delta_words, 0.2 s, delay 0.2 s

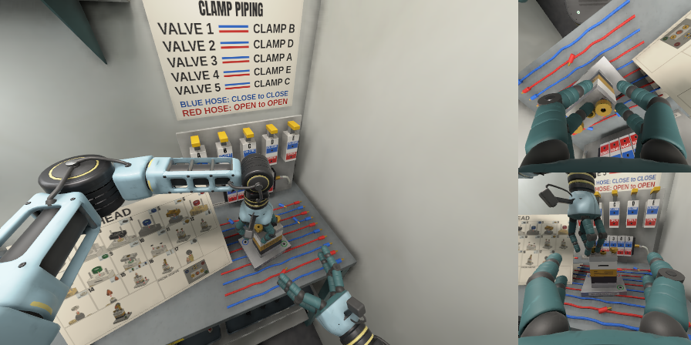R 112 461 204, -51 -7 86, 86 0 51, 112, tips 19 -66 131, 19 66 131, -19 66 131, -19 -66 131. L -7 465 304, -1 100 1, -98 -1 20, 31, tips 19 24 131, 19 -24 131, -19 -24 131, -19 24 131. Base. Camera 1472, 0 62 78, 100 0 0

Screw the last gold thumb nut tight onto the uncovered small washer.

R right 0t500500500i500500500m500500500r500500500 L right 2 up 1 away 1 tipaway 0 close 14t500493500i500508500m500507499r500492500 B500500500
